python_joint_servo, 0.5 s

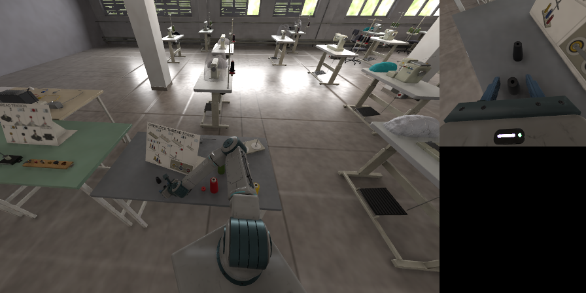R joints 31 90 52 115 7 -47 102, 588 201 30, 66 39 -64, 51 -86 0, 56. Torso joints 612. Base. Head -27 44. Camera -3 113 867, 64 -33 -70, -46 -89 0
arm.servo_j([0.542, 1.578, 0.913, 2.002, 0.127, -0.818, 1.774])
arm.gripper.move(0.056)
torso.move(0.612)
base.move(0.000, 0.000, 0.000)
head.move(-0.473, 0.770)

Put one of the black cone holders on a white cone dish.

arm.servo_j([0.543, 1.577, 0.912, 1.999, 0.124, -0.808, 1.771])
arm.gripper.move(0.016)
head.move(-0.472, 0.770)
